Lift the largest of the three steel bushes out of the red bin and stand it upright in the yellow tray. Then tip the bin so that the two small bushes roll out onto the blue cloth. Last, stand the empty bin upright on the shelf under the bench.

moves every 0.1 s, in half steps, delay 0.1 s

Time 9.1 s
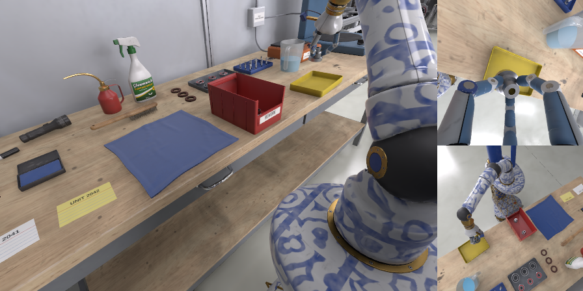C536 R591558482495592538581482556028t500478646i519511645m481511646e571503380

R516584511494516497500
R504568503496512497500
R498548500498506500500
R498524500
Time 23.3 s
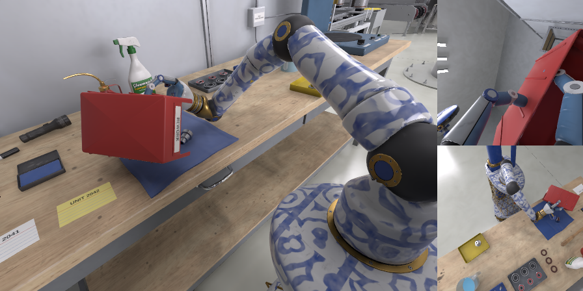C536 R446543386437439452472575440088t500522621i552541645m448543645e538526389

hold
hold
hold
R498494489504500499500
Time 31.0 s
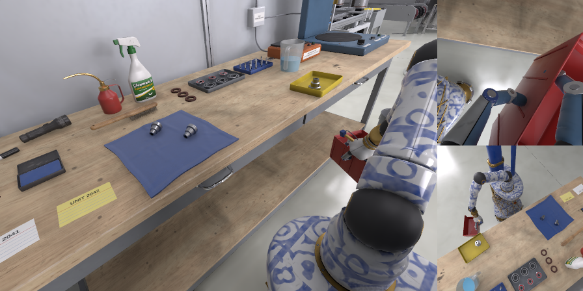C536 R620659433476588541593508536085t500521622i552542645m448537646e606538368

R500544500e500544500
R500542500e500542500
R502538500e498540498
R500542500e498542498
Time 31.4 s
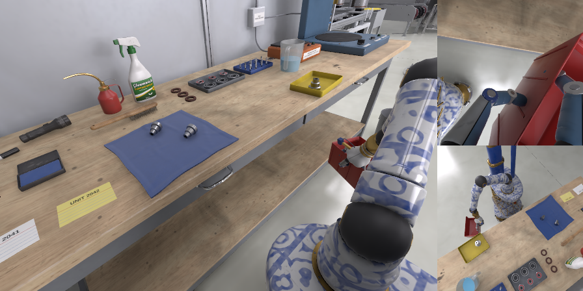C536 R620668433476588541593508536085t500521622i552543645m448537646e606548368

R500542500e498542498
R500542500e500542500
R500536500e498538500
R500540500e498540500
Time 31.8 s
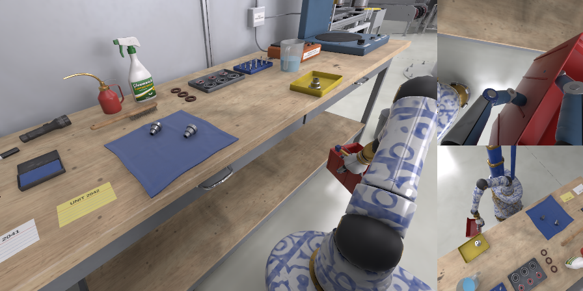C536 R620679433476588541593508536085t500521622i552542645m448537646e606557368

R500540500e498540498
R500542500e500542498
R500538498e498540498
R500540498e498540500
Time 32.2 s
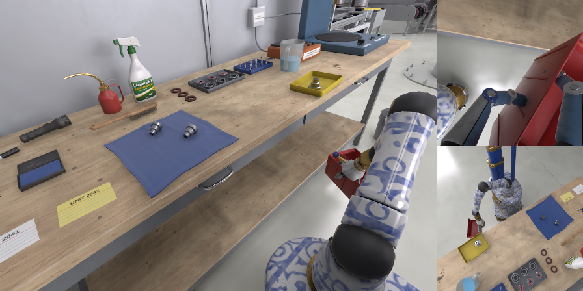C536 R620688433476588541593508536085t500521622i552543645m448537646e606566368

R500538500e498540500
R502540500e500540500
R502536500e498538498
R500540500e500540498
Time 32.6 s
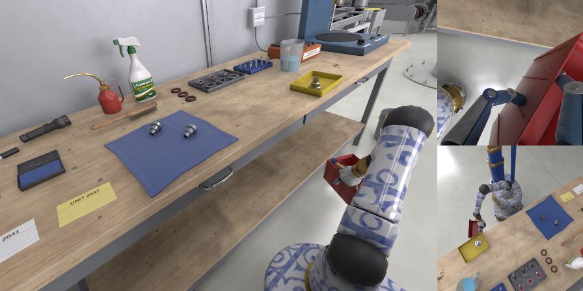C536 R620696433476588541593508536085t500521622i552542645m448536646e606575368

R500540500e500540498
R500540500e498540500
R500538500e498540500
R500538500e498540498
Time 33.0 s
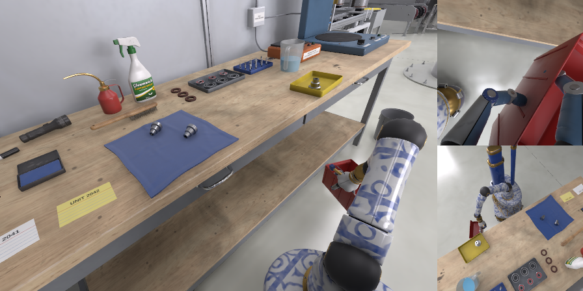C536 R620706433476588541593508536085t500521622i552543645m448537646e606584368

R500540500e498540498
R500542500e498542500
R500542500e498542500
R500538500e498540498
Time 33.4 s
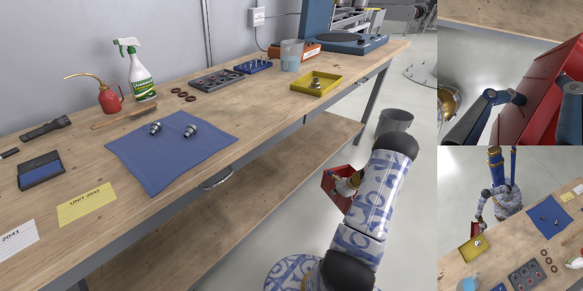C536 R620715433476588541593508536085t500521622i552542645m448536646e606593368

R500534500e497536495
R500528498e495532495
R500522498e494526497
R502516500e498518500
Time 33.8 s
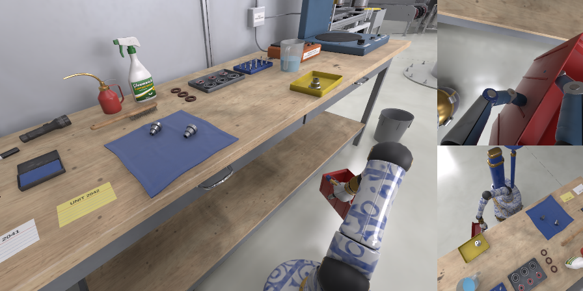C536 R620722433476588541593508536085t500521622i552543645m448537646e606601367

R502510500e500510500
hold
hold
hold
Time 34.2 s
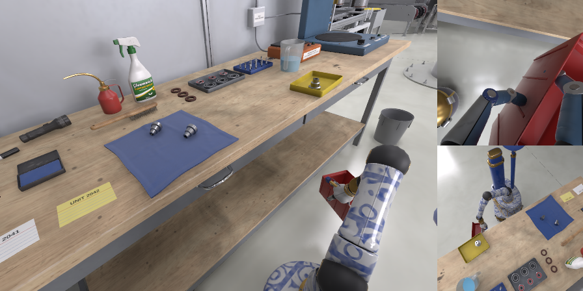C536 R620724433476588541593508536085t500521622i552542645m448536646e605604367

R496500501
R480502511501492496500
R460506522501484496500
R440510535500476498500
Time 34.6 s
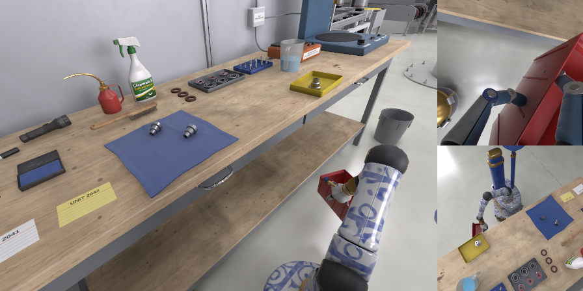C536 R618724433476588540592508538085t500521622i552542645m448537646e605604368

R424514544502470498500
R413514548503468496500
R407514549503468496500
R406510551502468498500
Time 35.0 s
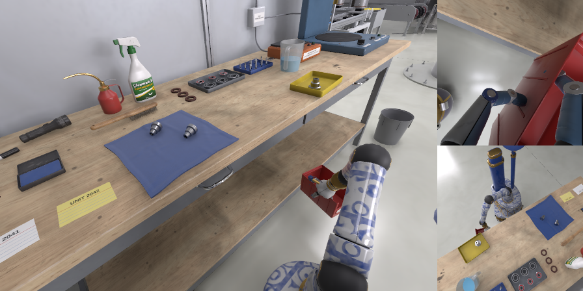C536 R603727442469588535582507556085t500521622i552543645m448537646e600608375

R406510553500470498500
R406508553500472498500
R404506551502474498500
R406504551504478499500
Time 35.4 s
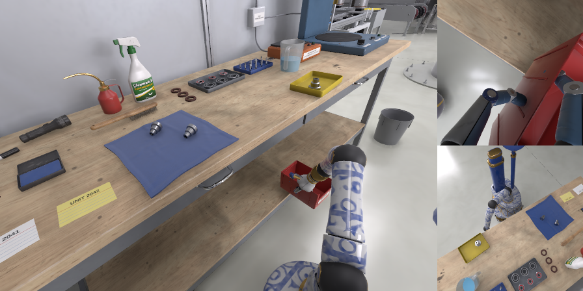C536 R580730454461589525566508575085t500521622i552543645m448536646e590615384

R406502553504480499500
R406500553502480498500
R406500553502480498500
R406502553504480499500
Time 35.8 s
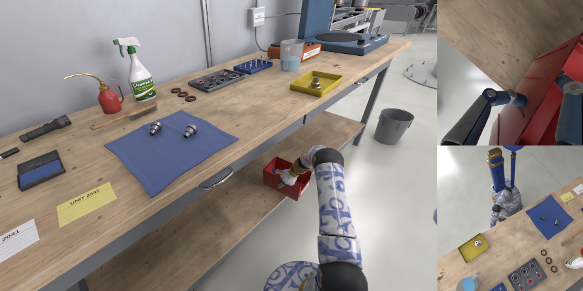C536 R559731465458589519553508584085t500521622i552543645m448536646e578622390

R406502551504480499500
R411502550504482499500
R421506546504484499500
R446520532504490499500
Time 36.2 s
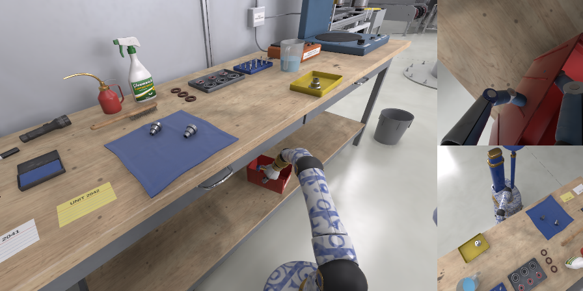C536 R542732474456589513542508590085t500521622i552542645m448536646e567635396

R471530517
R490520509504498501500
R499506504
hold
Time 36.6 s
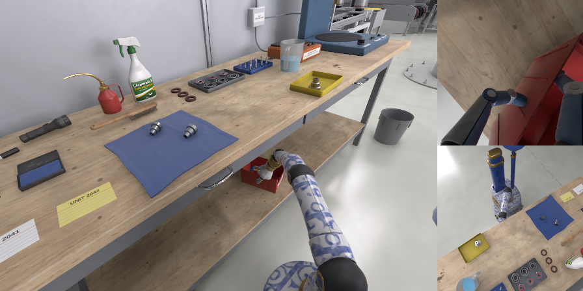C536 R534737478455589511537507593085t500521622i552543645m448536646e563646398

hold
hold
hold
R502498502
R501498504
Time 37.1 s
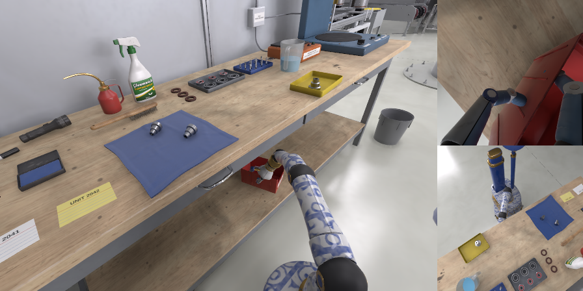C536 R534737478455589511537507593085t500521622i552542645m448536646e563646398

hold
hold
hold
R502500502
R502504502
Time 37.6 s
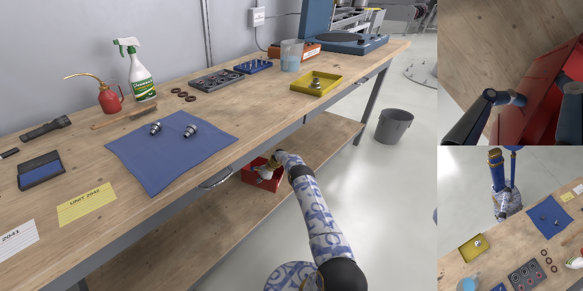C536 R534737479455589511537507593085t500521622i552543645m448536646e563647398

R500508500
R500510500
R500512500
R500510502
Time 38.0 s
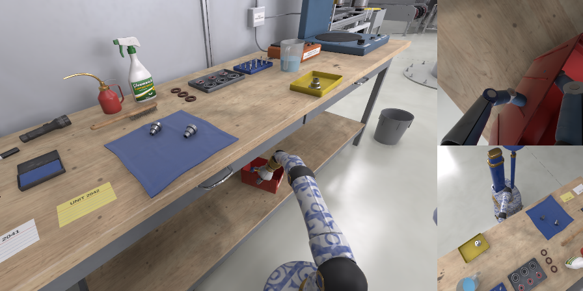C536 R534739479455589511537507593085t500521622i552542645m448536646e563649398

R500508502
R502508502
R502510500
R500510500
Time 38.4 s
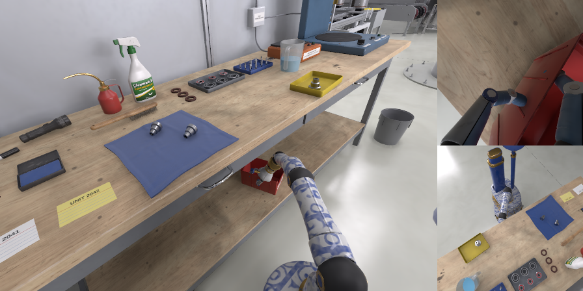C536 R534741479455589511536507593085t500521622i552543645m448536646e563651398

R500510502
R500510502
R500498500
hold
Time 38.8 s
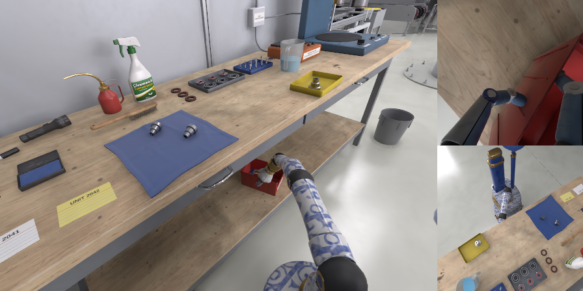C536 R534743479455588511536507593085t500520622i552543645m448536646e563653398

hold
hold
hold
R502498502
Rt500510485i500488501m499498500
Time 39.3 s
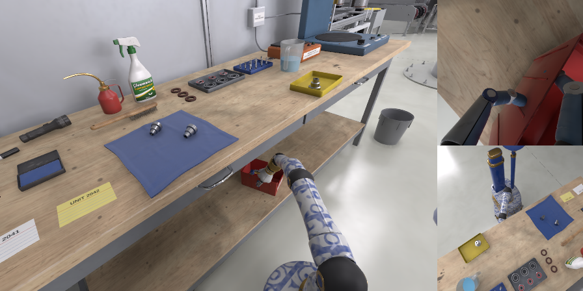C536 R534743479455588511536507593085t500521622i552543645m448536646e563652398

Rt500481520i503502500m492505500
Rt500472524i504502500m491505499
Rt500480517i506503500m491505499
R500502500500502500500t500487504i504498501m496500500
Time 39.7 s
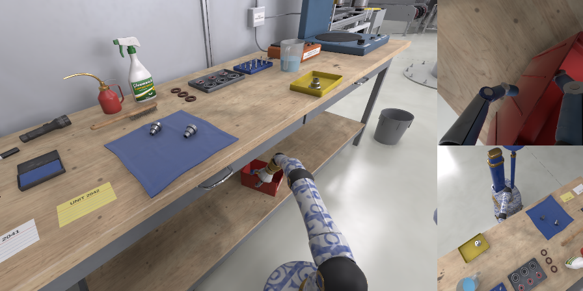C536 R534743479455589512537506593080t500502641i554544645m441540646e563652398

Rt500487503i503494501m500496501
Rt500487502i502492501m502494501
Rt500487501i501494500
Rt500484501i502492500
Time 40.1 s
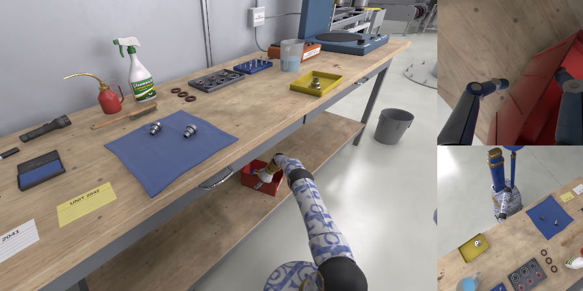C536 R534743479455589512537506593087t500487644i559539646m439537646e563652398

Rt500478503i502491500
Rt500482503i503491500
Rt500489502i502494501
Ri500500501
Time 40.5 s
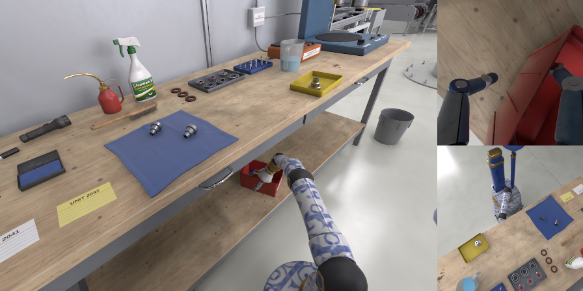C536 R534743479455589512537506593099t500466646i561530646m440536646e563652398

Ri498507501
Ri496512500
Ri498506500
R498498500t500501500i500500499m501499501
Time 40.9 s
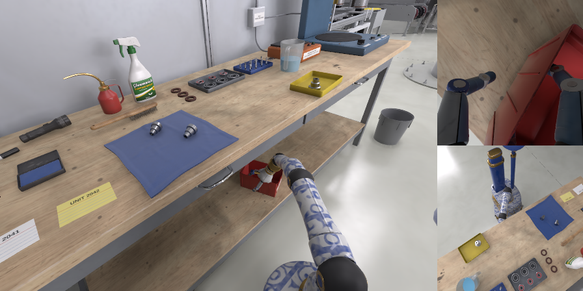C536 R534743479455589512537506593101t500463647i558538647m440536646e563652398

Ri502496500
hold
Ri501499500
R500500498
R500496500502498502500t500480500i488493500m511493500
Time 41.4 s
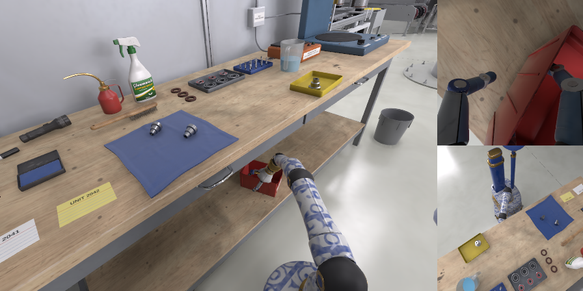C536 R534743479455589512537506593100t500464647i560535647m441535647e563652398

R504476503505498509500t500474500i493496500m506496500
R505456505508500515500t500473499i500500499m499500499
R506438503511500522500t500481499i509505500m491505500
R508430501514500527500
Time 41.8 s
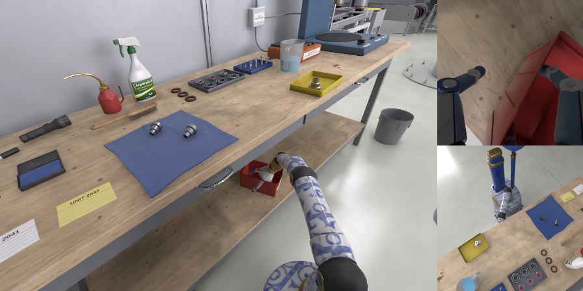C536 R534740479452586514537506593102t500444648i552531647m447531647e566648398

R511426498515500529500
R511426494517500531500t500498500
R514426490517498533500
R523430486517498531500
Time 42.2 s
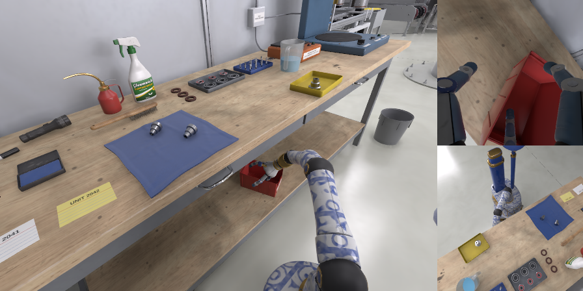C536 R536723479434572524536502593126t500430647i561536647m438536647e578636395

R544450465513500522500
R568474444506500513500
R580490434
R584498433499498504500
